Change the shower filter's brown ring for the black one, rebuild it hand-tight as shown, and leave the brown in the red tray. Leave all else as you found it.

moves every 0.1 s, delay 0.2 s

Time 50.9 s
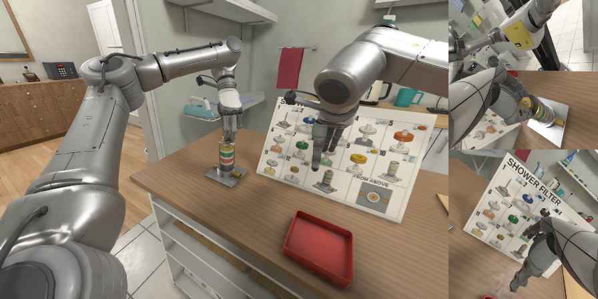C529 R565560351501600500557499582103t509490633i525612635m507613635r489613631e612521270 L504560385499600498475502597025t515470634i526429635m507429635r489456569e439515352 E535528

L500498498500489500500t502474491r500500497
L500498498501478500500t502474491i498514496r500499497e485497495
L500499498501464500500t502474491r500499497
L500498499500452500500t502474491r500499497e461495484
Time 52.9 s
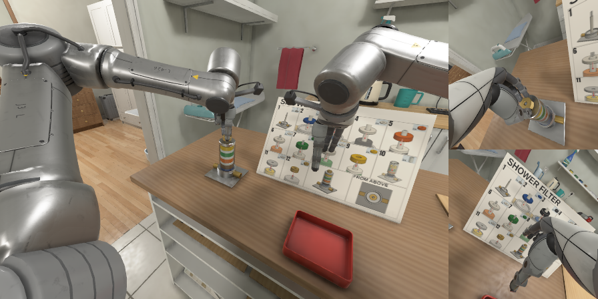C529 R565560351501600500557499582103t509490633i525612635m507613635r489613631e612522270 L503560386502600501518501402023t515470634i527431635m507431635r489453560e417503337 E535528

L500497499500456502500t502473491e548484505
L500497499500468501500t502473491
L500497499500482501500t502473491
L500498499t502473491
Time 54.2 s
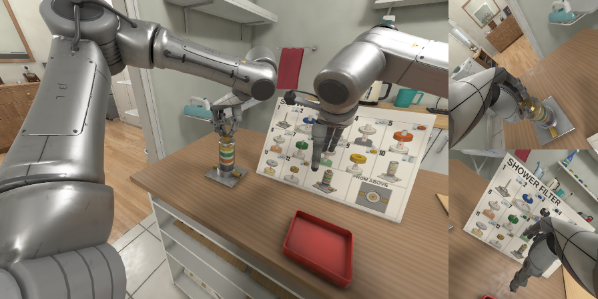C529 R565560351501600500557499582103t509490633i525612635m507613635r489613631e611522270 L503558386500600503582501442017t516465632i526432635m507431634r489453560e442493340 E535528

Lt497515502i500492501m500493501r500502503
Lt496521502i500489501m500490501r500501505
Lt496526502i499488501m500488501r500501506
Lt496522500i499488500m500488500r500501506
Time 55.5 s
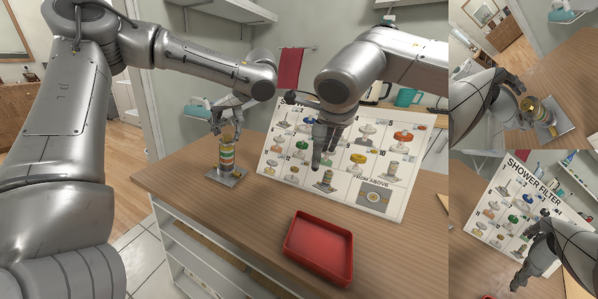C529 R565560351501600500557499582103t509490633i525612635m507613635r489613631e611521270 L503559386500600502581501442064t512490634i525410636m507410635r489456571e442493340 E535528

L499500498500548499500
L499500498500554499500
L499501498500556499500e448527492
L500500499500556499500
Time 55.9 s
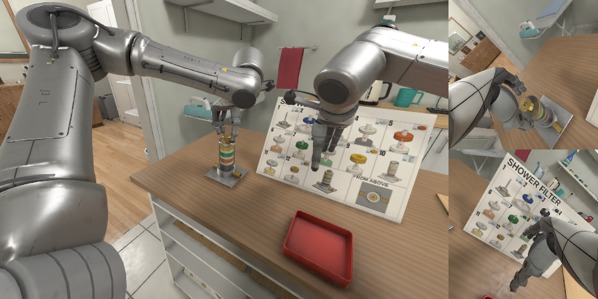C529 R565560351501600500557499582103t509490633i525612635m507613635r489613631e611521270 L503559386500600501545501411063t512489634i525410636m507410635r489456571e429497339 E535528

L500500499501554499500
L500499499501544499500
L500498499500533498500
L500499499500518498500
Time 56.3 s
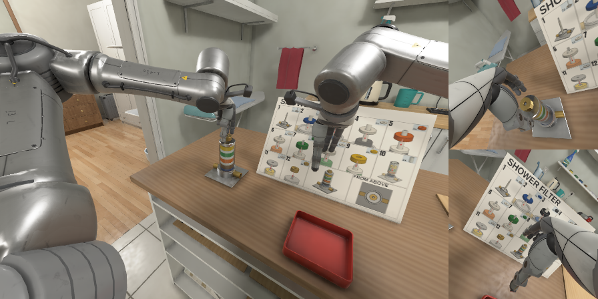C529 R565560351501600500557499582103t509490633i525612635m507613635r489613631e612522270 L504560386500600500469500405063t512489634i525410636m507410635r489456571e410508335 E535528

L500499499500507499500
hold
hold
L504499499
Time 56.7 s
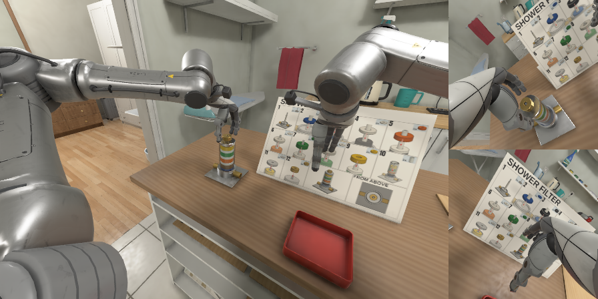C529 R565560351501600500557499582103t509490633i525612635m507613635r489613631e612522270 L504560386502600501442502419063t512489634i525410636m507410635r489456571e405512333 E535528

L508499500
L511499501
L511499503e512492505
L511498503
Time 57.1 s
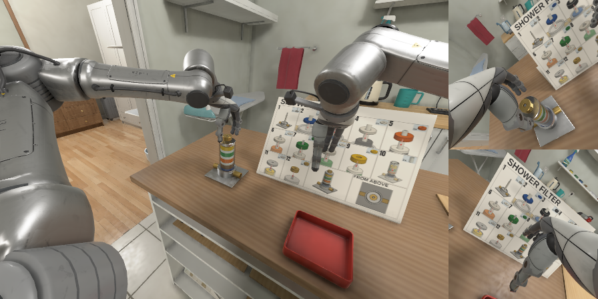C529 R565560351501600500557499582103t509490633i525612635m507613635r489613631e612522270 L506560387502600500442501419063t512489634i525410636m507410635r489456571e406511334 E535528

L511498502
L512499501
L512499503
L511499505t500497500
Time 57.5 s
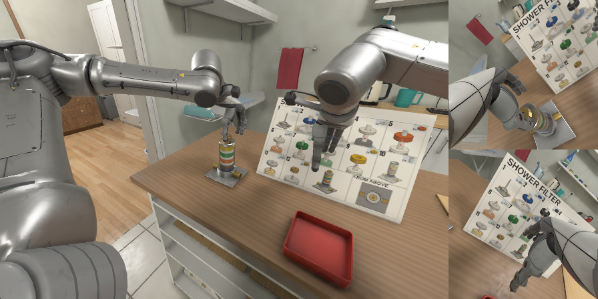C529 R565560351501600500557499582103t509490633i525612635m507613635r489613631e612522270 L509560388502600500442501419064t512490634i525410636m507410635r489456571e410509336 E535528

L510499506
L508498509t501493501
L506498511t501492501
L501499513t501491500
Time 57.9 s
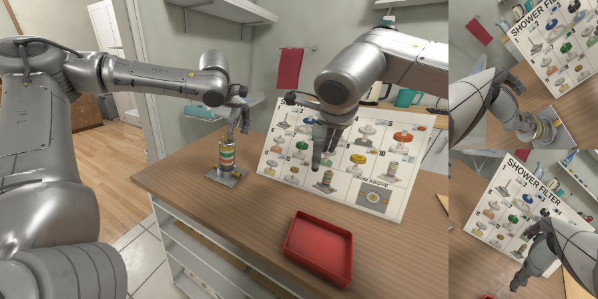C529 R565560351501600500557499582103t509490633i525612635m507613635r489613631e612522270 L514560390502600500442501419068t511494634i525410636m507410635r489456571e415507338 E535528

L497499513
L493499512
L492499509t500502500
L491498506t499504500
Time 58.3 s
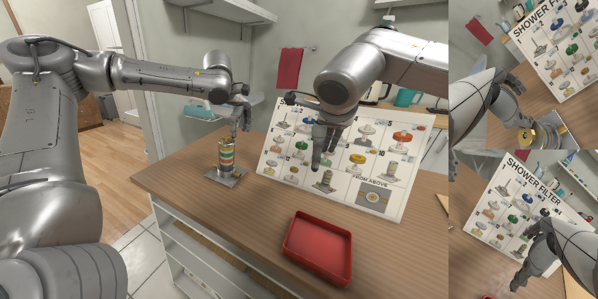C529 R565560351501600500557499582103t509490633i525612635m507613635r489613631e611522270 L515560395502600500442501418059t513485634i525410636m507410635r489456571e417507339 E535528

L489498503
L487499501t499504500
L487499498t499505500
L488498494t499506500
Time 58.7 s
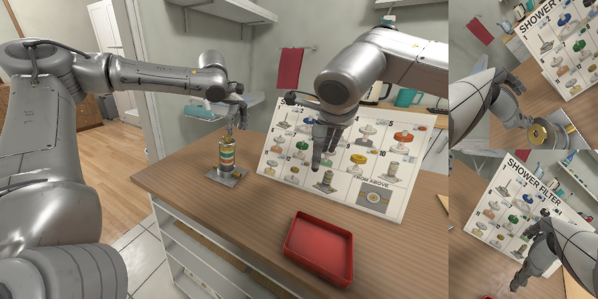C529 R565560351501600500557499582103t509490633i525612635m507613635r489613631e612522270 L512560399502600500442501419059t513485634i525410636m507410635r489456571e415508339 E535528

L489498490t499507500
L492499487t499508500e493500495
L495499485t499509500
L500499484
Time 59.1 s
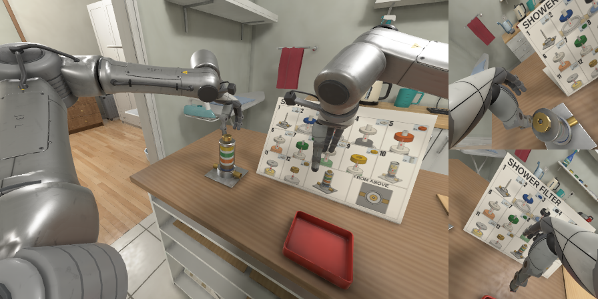C529 R565560350501600500557499582103t509490633i525612635m507613635r489613631e612522270 L508560398502600500442501419059t513485634i525410636m507410635r489456571e411510337 E535528

L503499485
L505499487
L508498489t500499500
L510498491t500497500
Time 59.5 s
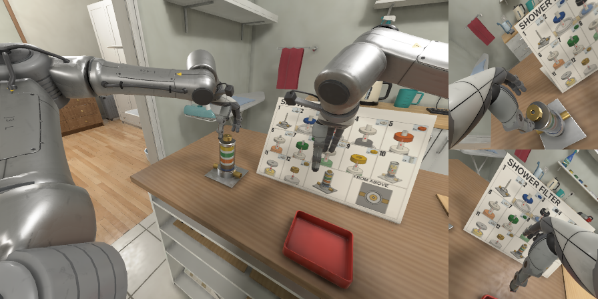C529 R565560351501600500557499582103t509490633i525612635m507613635r489613631e612522270 L506560392502600501442502419068t511494634i525410636m507410635r489456571e408510335 E535528

L512498493t501496500
L513498496t501494500
L513498500t501494500
L512499503t501493500
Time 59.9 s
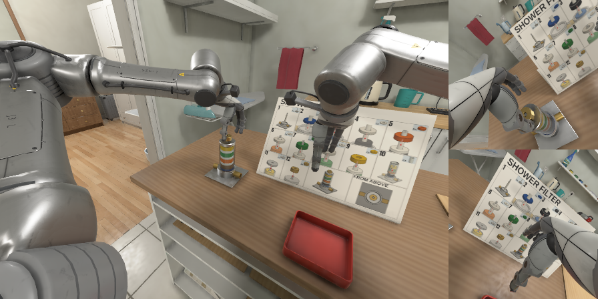C529 R565560351501600500557499582103t509490633i525612635m507613635r489613631e612522270 L510560389502600500442501419068t511494634i525410636m507410635r489456571e410509336 E535528

L511500506t501492500
L508500510t501491500
L505499511t501491500
L502499508t501493500
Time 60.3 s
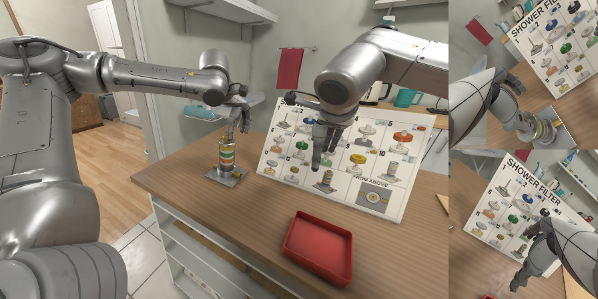C529 R565560351501600500557499582103t509490633i525612635m507613635r489613631e612522270 L515560390502600500442501419067t511493634i525410636m507410635r489456571e415508338 E535528

hold
Lt500501501
Lt499504501
Lt500499500i500501500m500502500
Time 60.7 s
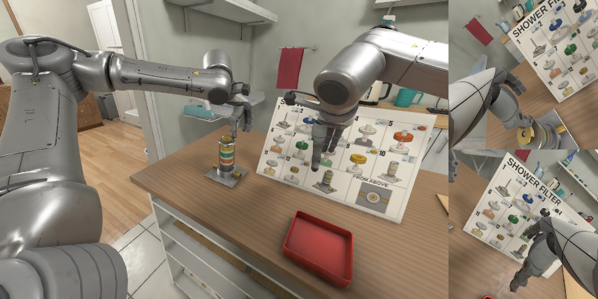C529 R565560351501600500557499582103t509490633i525612635m507613635r489613631e611522270 L516560393502600500442501419058t513484634i525410636m507410635r489456571e417507339 E535528

L502495499500503500500t501496500i500504500m500505500
L503491498500506500500t501496500i500507500m500505500e504496499
L503488498500510500500t501496500i500504500m500505500
L501488496500514500500i500505500m500505500
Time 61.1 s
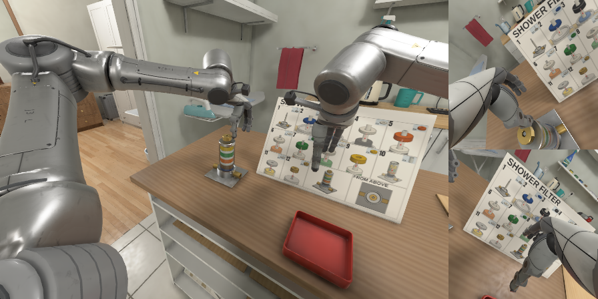C529 R565560351501600500557499582103t509490633i525612635m507613635r489613631e612522270 L516560393502600500442501419058t513484634i525410636m507411636r489456571e417507339 E535528

L499489496500517500500t500498499i500502499m500502499
L496492496500518500500t501489498i500507499m500505499r500500498
L495495496500519500500t500499500i500502500m500502500r500500501
L494497495500519500500t500492499i500505499m500505499r500500499
